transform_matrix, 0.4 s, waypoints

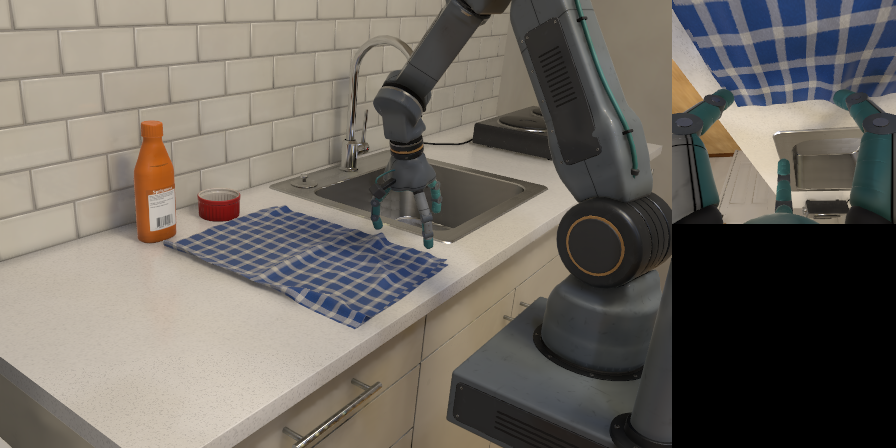R 455 -145 970, -3 -26 -96, 81 -57 13, 122, tips 0 -69 147, 59 34 147, -60 34 146. Camera -139 882 1412, 56 -74 -36, -78 -62 5
matrix: 0.583 0.811 -0.034 0.455 0.778 -0.571 -0.262 -0.145 -0.232 0.126 -0.964 0.970; gripper: 0.122; thumb: 0.000 -0.069 0.147; index: 0.059 0.034 0.147; middle: -0.060 0.034 0.146

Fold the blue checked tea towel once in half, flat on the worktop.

matrix: 0.530 0.848 -0.010 0.502 0.817 -0.514 -0.260 -0.150 -0.225 0.130 -0.966 0.941; gripper: 0.123; thumb: 0.000 -0.070 0.147; index: 0.059 0.034 0.146
